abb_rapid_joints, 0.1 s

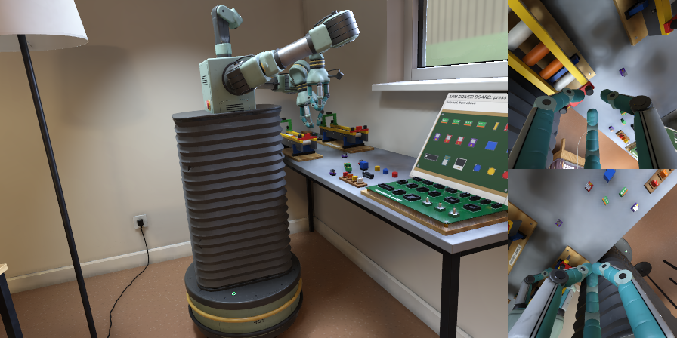R joints 114 41 -98 130 -103 102 44, 359 -161 969, 0 0 -100, -98 -20 0, 0, tips 0 -7 147, 6 4 148, -7 4 147. L joints 82 12 -80 121 -143 119 61, 382 -38 885, 14 -14 -98, 99 -8 15, 29, tips 0 23 147, 19 -11 146, -19 -11 146. Torso joints 286. Base. Camera -253 -1479 1093, 23 94 -24, 96 -26 -10
T_ROB_R: MoveAbsJ [113.8,41.4,-98.4,130.5,-103.3,101.5,43.6], vmax, fine, tool0;
T_ROB_R: g_MoveTo 0.0;
T_ROB_R: Set_thumb [0.0,-7.3,147.3];
T_ROB_R: Set_index [5.8,3.5,147.9];
T_ROB_R: Set_middle [-6.8,3.8,147.5];
T_ROB_L: MoveAbsJ [81.8,12.1,-79.5,121.2,-143.0,118.8,60.9], vmax, fine, tool0;
T_ROB_L: g_MoveTo 28.9;
T_ROB_L: Set_thumb [0.0,22.7,146.9];
T_ROB_L: Set_index [19.4,-11.0,146.2];
T_ROB_L: Set_middle [-19.4,-11.0,146.4];
Set_torso [285.8];
Set_base [0.0,0.0,0.0];

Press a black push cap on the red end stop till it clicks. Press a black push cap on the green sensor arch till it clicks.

T_ROB_R: MoveAbsJ [113.5,39.9,-97.8,130.7,-103.2,101.3,45.5], vmax, fine, tool0;
T_ROB_R: Set_thumb [0.0,-2.3,144.6];
T_ROB_R: Set_index [-0.9,-0.5,144.0];
T_ROB_R: Set_middle [-0.5,0.3,143.8];
T_ROB_L: MoveAbsJ [87.0,16.4,-74.6,124.0,-135.2,122.7,57.7], vmax, fine, tool0;
T_ROB_L: Set_index [19.8,-11.1,146.3];
T_ROB_L: Set_middle [-19.3,-11.2,146.4];
Set_base [-0.1,-0.1,0.0];
